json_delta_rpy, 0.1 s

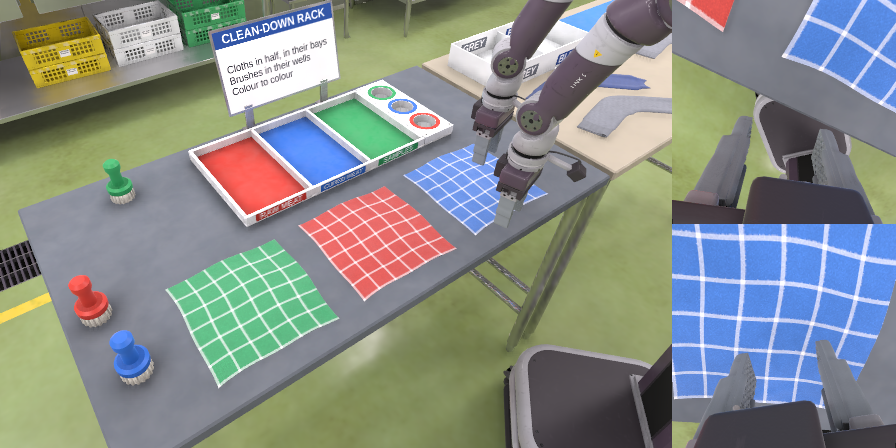R 454 -224 87, -1 0 -100, -45 -89 0, 50. L 410 -29 88, -1 1 -100, -45 -90 0, 50. Base. Camera 604 748 758, 14 -70 -70, -98 -20 1

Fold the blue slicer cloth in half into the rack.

{"right": {"position": {"x": 10.4, "y": -7.8, "z": -6.1}, "rotation": {"roll": 0.1, "pitch": -0.2, "yaw": -2.6}}, "left": {"position": {"x": -1.7, "y": -17.5, "z": -7.1}, "rotation": {"roll": 0.1, "pitch": 0.0, "yaw": -2.5}}}
